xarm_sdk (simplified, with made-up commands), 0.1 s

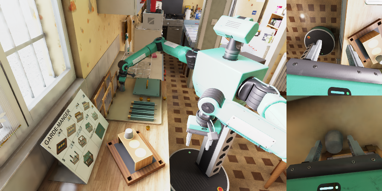R 473 -613 33, 5 -4 -100, 51 86 -1, 66. L 483 301 298, 0 -1 -100, 77 -64 0, 63. Base. Camera 896 623 837, -37 -74 -56, -90 43 4
right.set_servo_cartesian([472.6, -612.6, 33.4, -179.4, 3.8, 149.5])
right.set_gripper_position(509)
left.set_servo_cartesian([483.5, 300.9, 298.4, 180.0, 0.4, 50.6])
left.set_gripper_position(486)
base.move(0.0, 0.0, 0.0)

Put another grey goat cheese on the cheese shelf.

right.set_servo_cartesian([473.1, -612.4, 33.0, -179.4, 3.8, 149.5])
right.set_gripper_position(468)
left.set_servo_cartesian([483.5, 300.7, 298.5, 179.9, 0.5, 50.6])
